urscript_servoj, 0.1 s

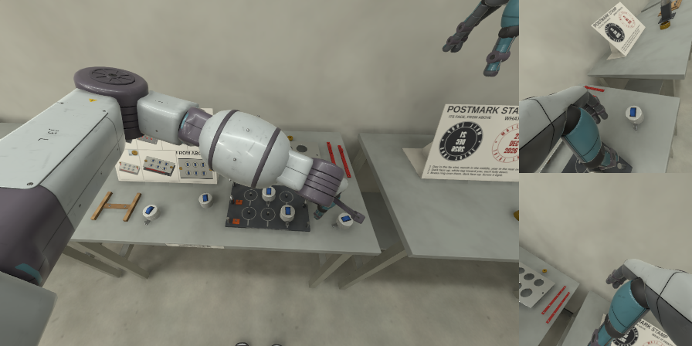R joints -1 121 18 103 -77 50 -152, 670 -467 489, 0 0 -100, 100 0 0, 119, tips 21 -14 152, 30 130 154, 6 130 155. L joints 98 16 -107 121 38 -69 83, 477 -192 115, 0 1 -100, -81 59 1, 67, tips 21 -14 153, 30 -102 155, 6 -102 155. Torso joints 538. Base. Head 3 50. Camera 145 3 661, 64 3 -77, 4 -100 0
servoj([-0.0249, 2.1156, 0.3190, 1.8028, -1.3444, 0.8720, -2.6597]) # right
rq_move(0) # right
set_thumb([0.021, -0.014, 0.152]) # right
set_index([0.030, 0.130, 0.154]) # right
set_middle([0.006, 0.130, 0.155]) # right
servoj([1.7166, 0.2766, -1.8692, 2.1202, 0.6670, -1.2097, 1.4486]) # left
rq_move(111) # left
set_thumb([0.021, -0.014, 0.153]) # left
set_index([0.030, -0.102, 0.155]) # left
set_middle([0.006, -0.102, 0.155]) # left
set_torso([0.538])
set_base([0.000, 0.000, 0.0000])
set_head([0.0445, 0.8726])

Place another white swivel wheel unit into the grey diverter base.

servoj([-0.0250, 2.1146, 0.3189, 1.8036, -1.3445, 0.8708, -2.6592]) # right
servoj([1.7194, 0.1796, -1.8631, 2.0257, 0.7094, -1.1035, 1.3269]) # left
set_index([0.030, -0.101, 0.155]) # left
set_base([0.000, 0.000, -0.0003])
